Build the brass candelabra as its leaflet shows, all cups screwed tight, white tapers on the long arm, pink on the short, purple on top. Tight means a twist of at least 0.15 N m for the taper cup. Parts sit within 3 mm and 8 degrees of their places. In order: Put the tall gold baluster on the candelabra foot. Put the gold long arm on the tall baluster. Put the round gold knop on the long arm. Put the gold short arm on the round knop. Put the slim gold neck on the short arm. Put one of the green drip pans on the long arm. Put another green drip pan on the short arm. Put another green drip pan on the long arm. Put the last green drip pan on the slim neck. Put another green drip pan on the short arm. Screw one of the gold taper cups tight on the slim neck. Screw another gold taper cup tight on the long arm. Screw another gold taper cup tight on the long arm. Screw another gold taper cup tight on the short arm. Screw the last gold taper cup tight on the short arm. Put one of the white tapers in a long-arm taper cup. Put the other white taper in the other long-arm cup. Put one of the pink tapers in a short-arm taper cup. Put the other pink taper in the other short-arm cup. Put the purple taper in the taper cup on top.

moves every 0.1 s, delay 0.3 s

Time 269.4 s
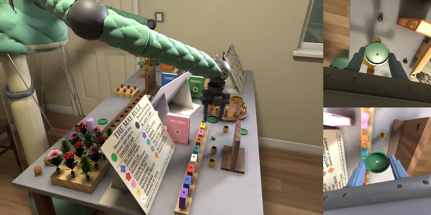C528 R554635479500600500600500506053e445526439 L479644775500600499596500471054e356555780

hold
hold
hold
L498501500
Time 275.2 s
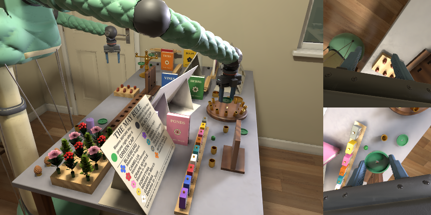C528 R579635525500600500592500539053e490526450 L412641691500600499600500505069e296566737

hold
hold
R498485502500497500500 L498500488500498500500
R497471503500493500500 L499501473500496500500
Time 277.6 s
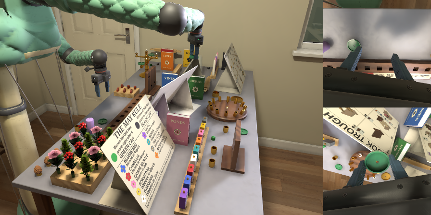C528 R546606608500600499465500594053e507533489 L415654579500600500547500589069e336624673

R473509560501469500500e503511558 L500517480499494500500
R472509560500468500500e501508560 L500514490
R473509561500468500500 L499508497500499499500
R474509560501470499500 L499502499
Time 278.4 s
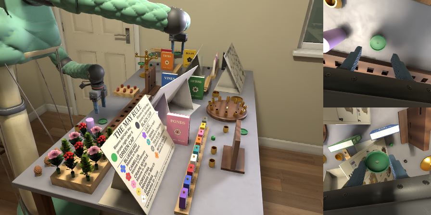C528 R524615662500600500403500523053e509542541 L415666556500600500529500596069e337632652

R472510562501473500500
R471509562501475499500
R471508561500476499500
R473508559500477499500
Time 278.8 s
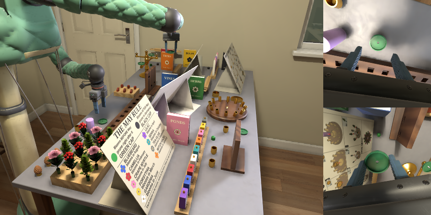C528 R514620688500600500402500483053e502545567 L415666556500600500529500596069e337632651

R474508557501479500500
R477509552501482500500
R481508544501485499500
R483506536501488499500
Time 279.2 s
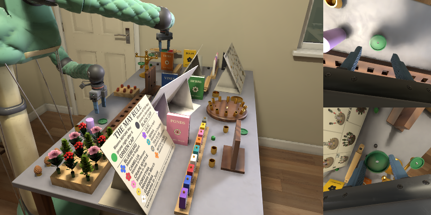C528 R504624711500600499412500453053e494546586 L415666556500600500529500596069e337632651

R489502525501493499500 L499499500
R492500517500496500500
R496499508500498500500
hold
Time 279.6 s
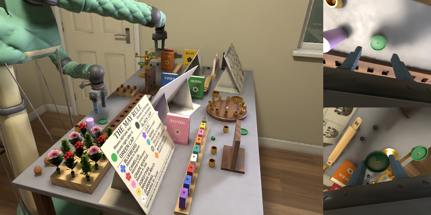C528 R496628732500600500425500433053e479547608 L415666556500600500529500596069e337632651

hold
hold
R498498499
L499501500
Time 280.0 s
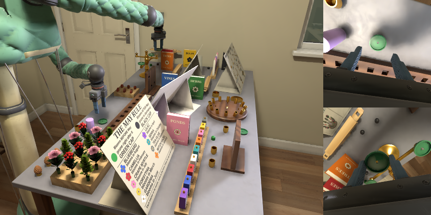C528 R495629735500600500427500431053e477547611 L415666556500600500529500596069e337632651

L499510501
L499521502
L499530502e496501505
R498499501 L500533502
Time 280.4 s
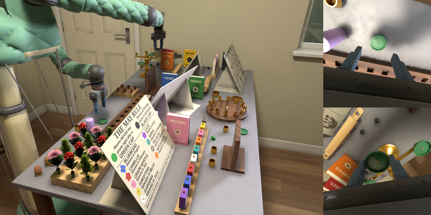C528 R494628735500600500427500431053e477547611 L416666556500600500529500596069e337632651

R494504506 L500528501
R489509512 L499522500
R487513512 L498515500
R491512508 L498508500
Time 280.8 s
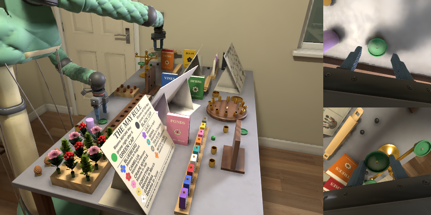C528 R494629735500600500427500431053e475547612 L416679557500600500529500596069e335633652

R495508503 L499503500
R498505500
hold
hold
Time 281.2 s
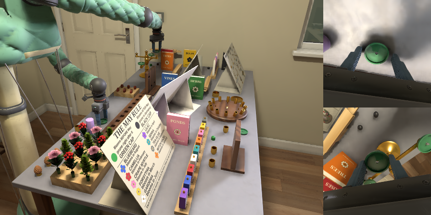C528 R491634740500600500427500431053e470549617 L416685557500600500529500596069e334634651

L499499500500500500476
L499499500
hold
hold
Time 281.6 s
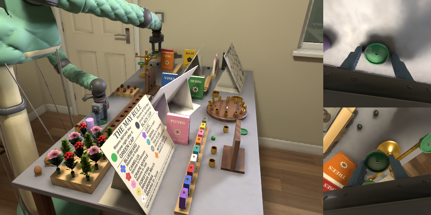C528 R491636740500600500427500431053e470550617 L416685557500600500529500596069e333634651

hold
R498498499
hold
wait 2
R499499498
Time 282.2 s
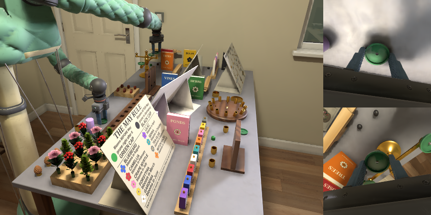C528 R491636740500600500427500431053e470550617 L416685557500600500529500596054e333634651

R499500498
R499502498
R498503499
R498505499
R499506499
hold
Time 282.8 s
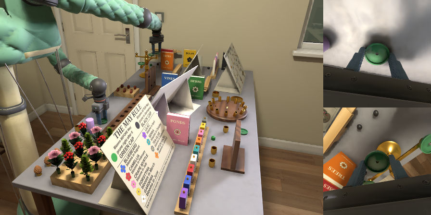C528 R491637740500600500427500431053e469551617 L416685557500600500529500596054e333634651

hold
R498498499
hold
hold
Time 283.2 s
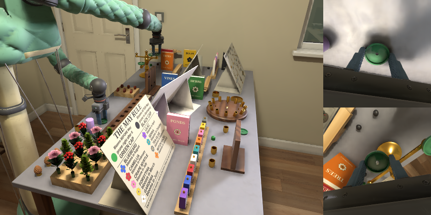C528 R491639740500600500427500432053e468552618 L416685557500600500529500596054e333634651

hold
R498498498500499500515
hold
hold
hold
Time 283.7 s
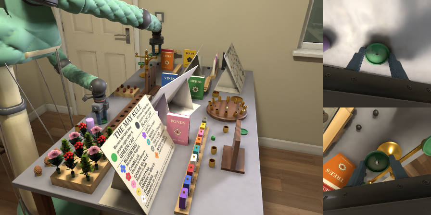C528 R491639740500600500427500431053e468552618 L416685557500600500529500596054e333634651

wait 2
R499486499500502500500
R500472497500504500500
R505456491500508499500
R509450483500513500500
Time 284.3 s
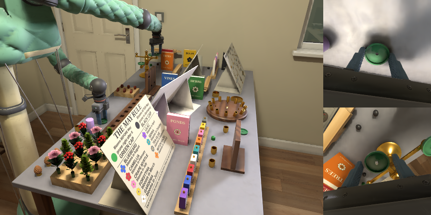C528 R491639739500600500428500431068e469551617 L416685557500600500529500596054e333634651

R516447471500517500500
R521455459500520500500
R526464451500521500500
R530472447500522501500
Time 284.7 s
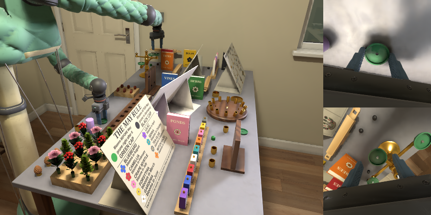C528 R493622735500600500419501442068e481542607 L416685557500600500529500596054e333634651

R533480445500523501500
R534486442499525501500
R533490441499526501500
R532492441500526500500
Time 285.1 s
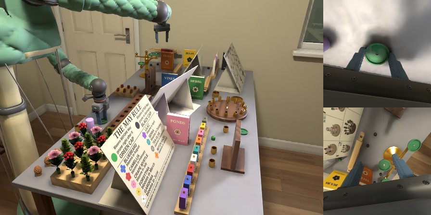C528 R503609717501600501406501465068e493538591 L416685557500600500529500596054e333634651

R533495440500527500500
R533497440499528500500
R533498443499528501500
R533498444500528500500
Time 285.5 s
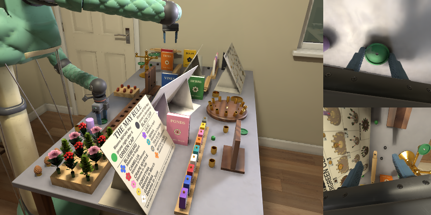C528 R519605690501600501400501506068e506537560 L416685557500600500529500596054e333634651

R532499442500529500500
R532499441500530500500
R531500442499530500500
R532499443499530500500
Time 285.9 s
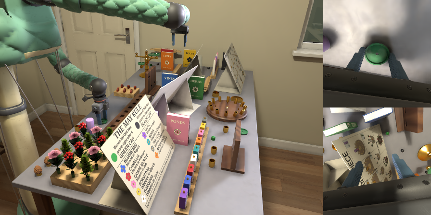C528 R534605665501600501411500545068e510537538 L416685557500600500529500596054e333634651

R533497444500531500500
R535496441500531500500
R532498442500530500500
R532498443500531500500
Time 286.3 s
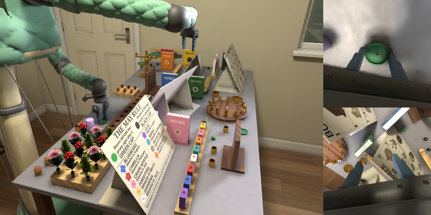C528 R548605641500600500439500579068e511537518 L416685557500600500529500596054e333634652

R532498444500531500500e496495469
R533497443499531500500
R532497443499531500500
R531498443500530500500
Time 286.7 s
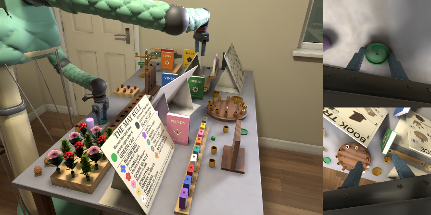C528 R560605620500600500473500596068e509536504 L416685557500600500529500596054e333634652

R532499442500530499500
R533500440500530499500
R531503441500529500500
R530505442500529500500
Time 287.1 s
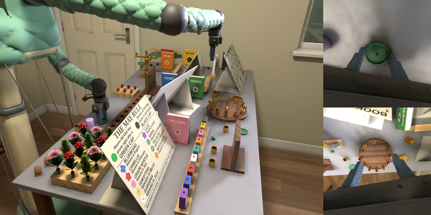C528 R575604593500600500523500597068e506532486 L416685557500600500529500596054e333634652

R530511444499528500500e496499490
R529518447499527500500
R529524449500526499500
R528531450500526499500
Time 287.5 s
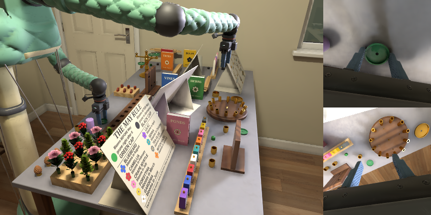C528 R589607568500600500562500579068e503531476 L416685557500600500529500596054e333634652

R523538457500524499500
R520545463500524500500
R516551471500523500500
R513555478499521499500
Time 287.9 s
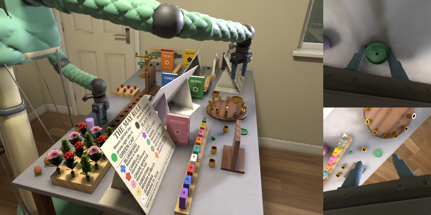C528 R601619547500600500586500550068e501534474 L416685557500600500529500596054e333634652

R508556485499519499500
R504555490500517499500
R502548493500514499500
R500540496500511499500
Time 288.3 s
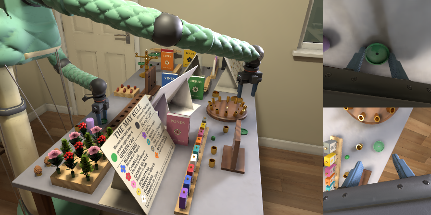C528 R608639536499600500597501523068e502541480 L416685557500600500529500596054e333634652

R499528498500507499500
R497520499500505499500
R497508499
hold
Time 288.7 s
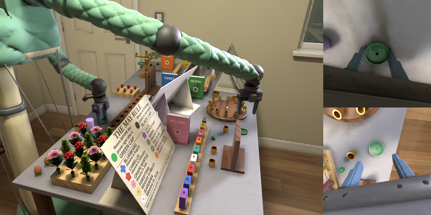C528 R610661532499600500600501501068e501554491 L416685557500600500529500596054e333634652

hold
R498508499
R497520498
R496529499
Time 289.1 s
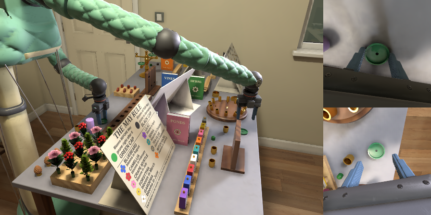C528 R610666532500600500600500498068e501555492 L416685557500600500529500596054e333634652

R496531499
R496528499
R496520498
R496512498
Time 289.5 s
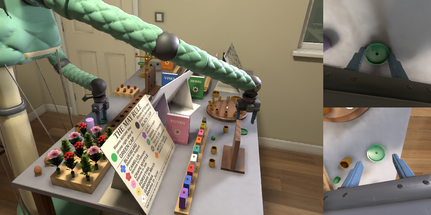C528 R610673532500600500600500498068e501560497 L416685557500600500529500596054e333634652

R496505499
hold
R495497501
hold
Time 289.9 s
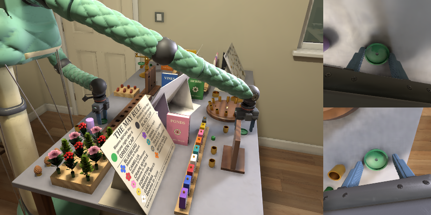C528 R609685531500600500600500498068e499568509 L416685557500600500529500596054e333634652

R495495500500500500476
hold
hold
hold
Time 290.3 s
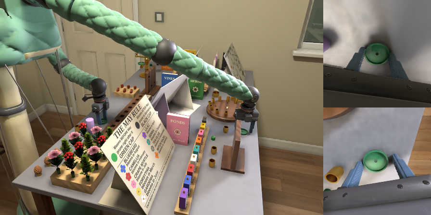C528 R610685531500600500600500498068e499569511 L416685557500600500529500596054e333634652

hold
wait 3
R495484500
R495473500
R497460498500499500500
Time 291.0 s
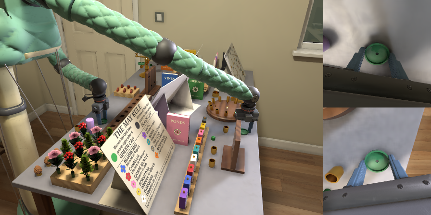C528 R610685531500600500600500498052e499569511 L416685557500600500529500596054e333634652

R498448501500496500500
R498435504500492500500
R495430507500487500500
R492427512500483500500
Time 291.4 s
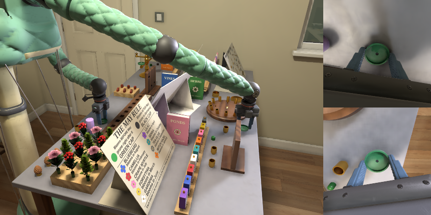C528 R609674531500600500600500499052e501558495 L416685557500600500529500596054e333634652

R488427515500480501500
R484430519500479501500
R480433524501478501500e502475489
R475440531500477501500
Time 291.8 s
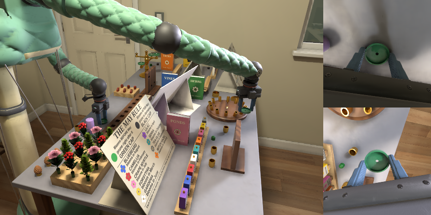C528 R607646535501600499598499519052e501543479 L416685557500600500529500596054e333634652

R469448539500476501500
R464457547500475500500
R462465551500475500500
R460474555500474501500
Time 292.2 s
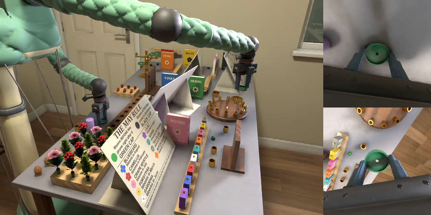C528 R599621545500600499587500549052e500532471 L416685557500600500529500596054e333633652

R457482558500472501500
R457488557500472501500e509504524
R455491558500472500500e510504527
R456493557500472500500
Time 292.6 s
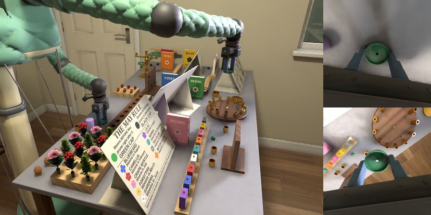C528 R586609564501600500567500574052e501530472 L416685557500600500529500596054e333634652

R456497557500471500500
R457498558500470501500
R456498559500470501500
R455497559501470500500
